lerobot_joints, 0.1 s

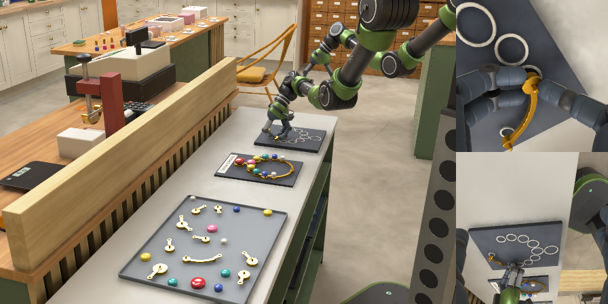R joints 9 37 69 36 -83 146, 700 -231 992, -14 22 -97, -84 -54 0, 126, tips 0 -75 146, 12 74 147, -12 74 147. L joints -22 30 57 -42 -97 -78, 614 92 844, 1 6 -100, 14 99 6, 9, tips 0 13 130, 12 -13 130, -12 -13 131. Torso joints 683. Base. Camera -712 1380 1608, 72 -57 -41, -62 -79 0
{"right_j1.pos": 9.3, "right_j2.pos": 37.3, "right_j3.pos": 69.1, "right_j4.pos": 35.6, "right_j5.pos": -83.0, "right_j6.pos": 146.4, "right_grip.pos": 100, "right_thumb_x.pos": 0.0, "right_thumb_y.pos": -74.9, "right_thumb_z.pos": 145.6, "right_index_x.pos": 11.5, "right_index_y.pos": 73.6, "right_index_z.pos": 146.7, "right_middle_x.pos": -11.5, "right_middle_y.pos": 73.6, "right_middle_z.pos": 146.7, "left_j1.pos": -22.1, "left_j2.pos": 30.0, "left_j3.pos": 57.1, "left_j4.pos": -42.2, "left_j5.pos": -97.4, "left_j6.pos": -77.7, "left_grip.pos": 7, "left_thumb_x.pos": 0.0, "left_thumb_y.pos": 13.2, "left_thumb_z.pos": 129.6, "left_index_x.pos": 11.5, "left_index_y.pos": -13.3, "left_index_z.pos": 130.4, "left_middle_x.pos": -11.5, "left_middle_y.pos": -12.9, "left_middle_z.pos": 130.7, "t1.pos": 683.5, "forward.pos": 0.0, "left.pos": 0.0, "turn_left.pos": 0.0}

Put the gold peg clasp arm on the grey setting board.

{"right_j1.pos": 9.3, "right_j2.pos": 37.3, "right_j3.pos": 69.1, "right_j4.pos": 35.6, "right_j5.pos": -83.0, "right_j6.pos": 146.4, "right_grip.pos": 100, "right_thumb_x.pos": 0.0, "right_thumb_y.pos": -74.8, "right_thumb_z.pos": 145.6, "right_index_x.pos": 11.5, "right_index_y.pos": 73.6, "right_index_z.pos": 146.8, "right_middle_x.pos": -11.5, "right_middle_y.pos": 73.6, "right_middle_z.pos": 146.8, "left_j1.pos": -22.1, "left_j2.pos": 30.2, "left_j3.pos": 56.6, "left_j4.pos": -42.2, "left_j5.pos": -97.1, "left_j6.pos": -77.5, "left_grip.pos": 5, "left_thumb_x.pos": 0.0, "left_thumb_y.pos": 11.2, "left_thumb_z.pos": 128.7, "left_index_x.pos": 11.5, "left_index_y.pos": -11.8, "left_index_z.pos": 129.4, "left_middle_x.pos": -11.5, "left_middle_y.pos": -9.9, "left_middle_z.pos": 128.7, "t1.pos": 683.5, "forward.pos": 0.0, "left.pos": 0.0, "turn_left.pos": 0.0}
